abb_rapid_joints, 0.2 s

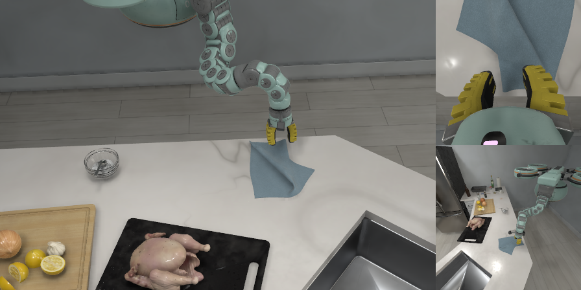R joints -4 7 31 28 65 -38 65, 598 -58 76, 14 -4 -99, -65 -76 -6, 42. Torso joints 735. Camera 1414 -1152 1279, -53 52 -67, 72 69 -3
MoveAbsJ [-4.5,6.9,30.9,28.0,65.1,-37.8,64.6], vmax, fine, tool0;
g_MoveTo 41.7;
Set_torso [735.4];

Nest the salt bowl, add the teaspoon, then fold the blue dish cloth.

MoveAbsJ [-16.1,9.9,31.0,23.0,58.3,-38.0,53.7], vmax, fine, tool0;
g_MoveTo 40.3;
